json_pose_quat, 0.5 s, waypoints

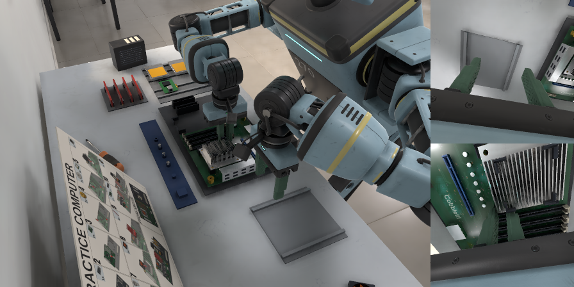R 411 20 55, 0 1 -100, 100 0 0, 14. L 432 292 153, 1 0 -100, 1 -100 0, 67. Base. Camera 739 734 732, -29 -69 -66, -92 40 -2
{"right": {"position": [0.411, 0.020, 0.055], "rotation": [0.003, -0.709, -0.706, -0.003], "gripper": 0.014}, "left": {"position": [0.432, 0.292, 0.153], "rotation": [0.000, 1.000, 0.003, 0.003], "gripper": 0.067}, "base": [0.000, 0.000, 0.000]}

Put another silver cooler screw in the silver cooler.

{"right": {"position": [0.415, 0.017, 0.092]}, "left": {"position": [0.432, 0.293, 0.153]}}
